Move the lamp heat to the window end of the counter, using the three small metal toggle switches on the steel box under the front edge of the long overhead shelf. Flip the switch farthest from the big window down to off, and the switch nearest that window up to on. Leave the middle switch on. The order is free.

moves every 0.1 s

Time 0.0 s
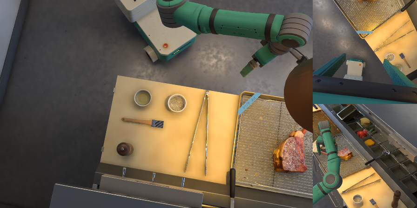C580 R590750330499600501418500443128e514722369

R500500500500500500460
R496499495498501499460
R491498486494502499460
R484496477489504498460
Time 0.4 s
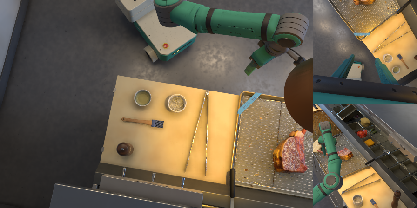C580 R588750326501600495416498445057e512722370

R479495470485506497460
R474494466483507496460e468498511
R475494464483507496469e468499512
R475493464482507496500e470502511
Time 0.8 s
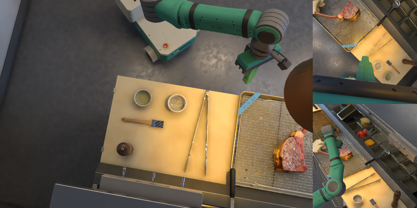C580 R577748311504595470411490456000e499722374

R475493464482506496500e471505510
R474492464482506496500e472506510
R474493464483507496500e474508510
R475494465483507496500e475509509
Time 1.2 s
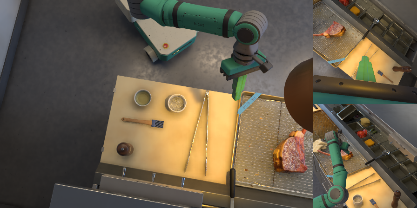C580 R566744295505584446406486468000e488725378

R475493465482506496500e476511509
R474491466482507496500e478512508
R474491466482507496500e480513507
R474492466482506497500e481514506
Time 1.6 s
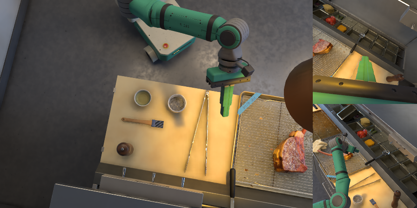C580 R555741279503567426403485482000e478730381

R474491466482506497500e483516505
R473491466483507496500e485518504
R473491466483507496500e487519502
R473491466482507496500e489520501
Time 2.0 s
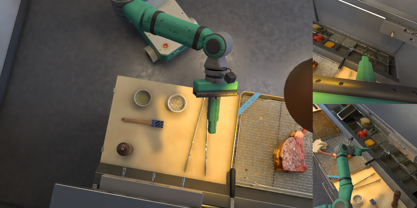C580 R543737264498546411401487495000e472737383

R474491467482507496500e491522499
R473491468482507496500e493524498
R472491468482507497500e496526496
R472491468482507497500e499528494
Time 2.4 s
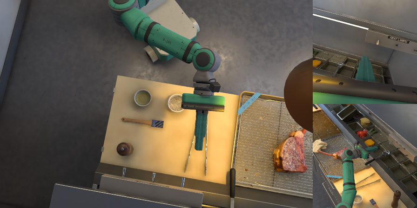C580 R531733250490522403401493508000e469746382

R473491468482507496500e503530492
R477492473484506497500e504527492
R483495479488504498500e505521493
R489497488492503499500e503514496
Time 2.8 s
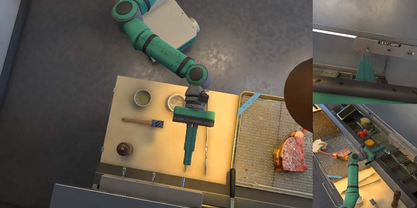C580 R522730239484503401401500516000e471757378

R495499495
hold
hold
R498500492
R496501483
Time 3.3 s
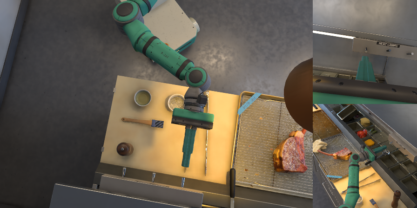C580 R521730237483501401401500517000e472758378

R496501478
R497499479
R498497485
R499495492
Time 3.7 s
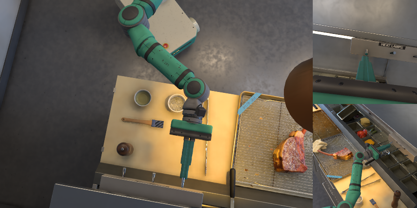C580 R520729229483501402401500517000e477758374

R499491496e503492499
R500489498e502490500
R500488500e501491500
R500490501e501493501
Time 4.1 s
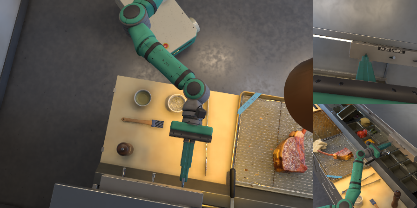C580 R519725227483501401401500517000e478755374

R499493500
hold
hold
R501496508
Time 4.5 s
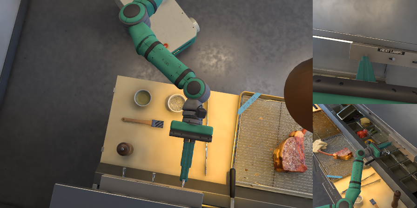C580 R519725228483502401401500517000e478754374

R500495516
R494493521
R483492522e478498516
R469490518e473496520
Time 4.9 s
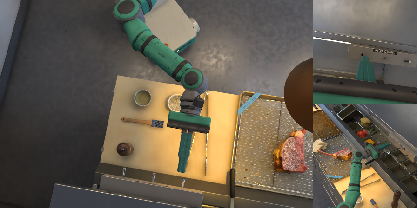C580 R516722236483501402401500517000e472754378

R457488514e472495523
R450488511e473495524
R447488508e475495524
R447489505e479495522
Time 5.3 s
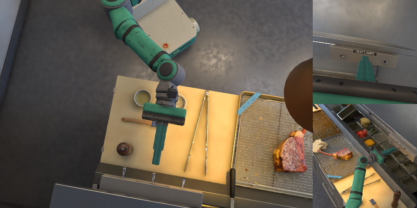C580 R495717241483501402402500517000e460751389

R451491503e483495519
R461494499e489496512
R472497494e496497505
R482499488e503498498
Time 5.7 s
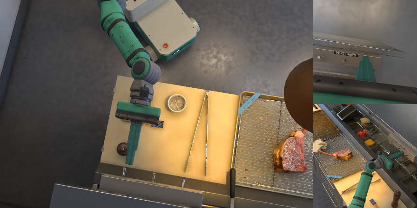C580 R478714240483501401401500517000e455749394

R489500485e507499493
R496502488e506501493
R498505493e503503496
R500509496e501506498
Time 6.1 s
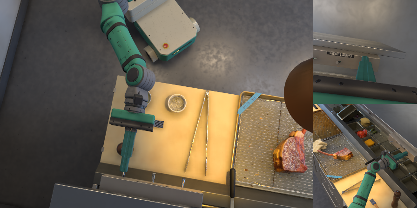C580 R475715235483501401401500517000e458750392

R500512498e499509499
R500512500e498509500
R500511500500500499500e498508501
R500506500
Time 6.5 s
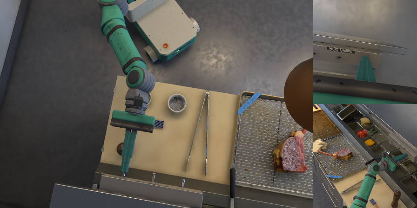C580 R475720235483501401401501517000e457753392

hold
hold
R502502507
R503502516501500500540
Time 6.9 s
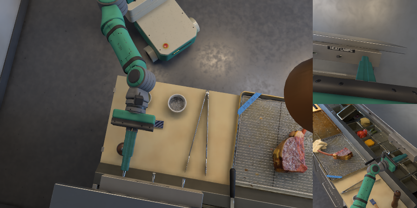C580 R475720237483501401401501517000e456754392

R504501528501500500540
R506499535500500500540e480502523
R508499538500500500540
R508500536500500500540
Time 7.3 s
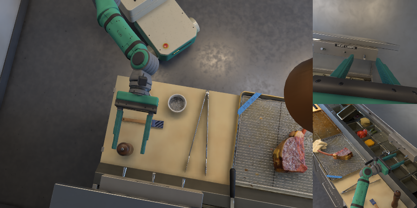C580 R478720252483501402402501517086e448756401

R507500529500500500540
R505499520500499500540
R503499511501499500513
hold
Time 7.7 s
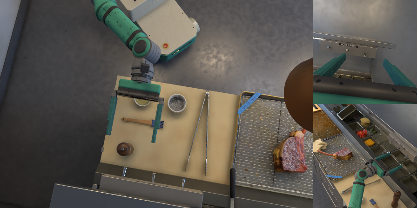C580 R479720260483501401401501517128e444757407

hold
hold
hold
hold
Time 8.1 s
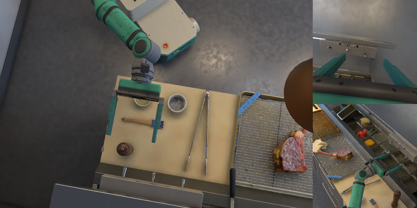C580 R479720260483501401401501517128e444757407

R500500500
hold
hold
hold
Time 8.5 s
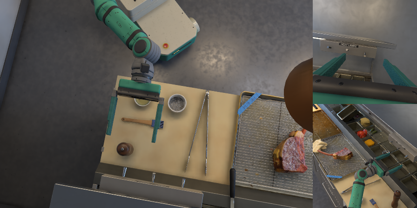C580 R479720260483502401401501517128e444757407

done
